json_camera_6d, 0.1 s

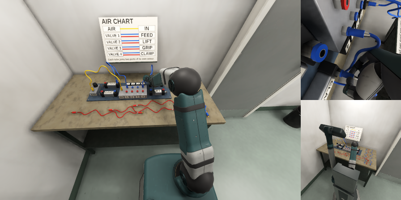R 2 -186 894, 37 -19 91, -90 -34 29, 0, tips 16 36 106, 18 57 108, 7 45 63. Base. Head 0 49. Camera 1473, 0 -66 -75
{"arm": {"position": [0.002, -0.186, 0.894], "rotation": [-0.254, 0.921, 0.294, -0.895, -0.340, 0.289], "gripper": 0.000, "thumb": [0.016, 0.036, 0.106], "index": [0.018, 0.057, 0.108], "middle": [0.007, 0.045, 0.063]}, "base": [0.000, 0.000, 0.000], "head": [-0.007, 0.849]}

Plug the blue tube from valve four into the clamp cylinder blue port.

{"arm": {"position": [0.002, -0.186, 0.892], "rotation": [-0.243, 0.925, 0.291, -0.896, -0.329, 0.297], "gripper": 0.000, "thumb": [0.021, 0.056, 0.092], "index": [0.023, 0.035, 0.092], "middle": [0.007, 0.045, 0.063]}, "base": [0.000, 0.000, 0.000], "head": [-0.008, 0.849]}
